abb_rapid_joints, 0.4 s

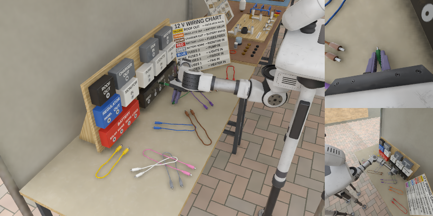R joints -20 97 109 89 98 97 32, 777 -95 15, 8 49 -86, 99 -17 0, 12. Torso joints 655. Base. Camera 145 1166 1051, 39 -69 -61, -88 -46 -4
MoveAbsJ [-20.4,97.2,109.0,89.1,98.3,96.9,31.7], vmax, fine, tool0;
g_MoveTo 12.4;
Set_torso [655.2];
Set_base [0.0,0.0,0.0];

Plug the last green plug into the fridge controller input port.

MoveAbsJ [-21.1,101.0,106.3,92.1,96.5,98.3,34.8], vmax, fine, tool0;
g_MoveTo 0.2;
Set_base [-0.1,0.0,0.0];
